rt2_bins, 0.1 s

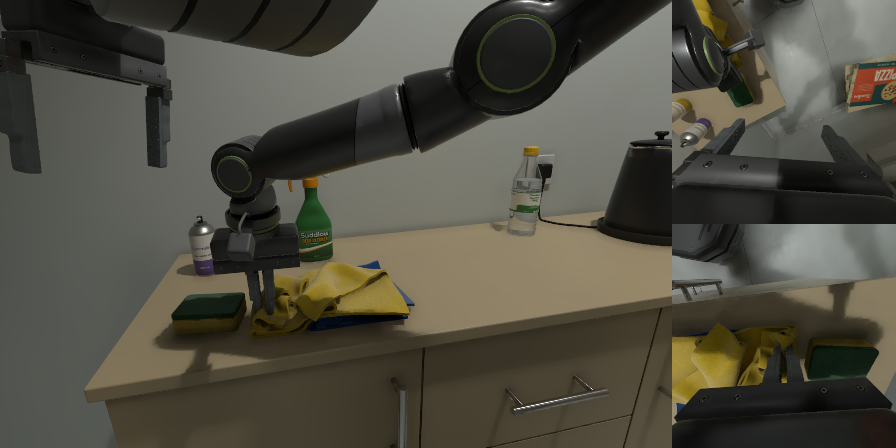R 639 -49 36, 10 -9 -99, 72 69 1, 6. L 667 103 266, 10 11 -99, -21 97 9, 110. Camera 299 244 286, 55 -79 -29, -83 -56 -4

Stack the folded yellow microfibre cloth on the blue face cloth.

0 127 127 128 128 128 128 197 128 128 128 128 128 128 0
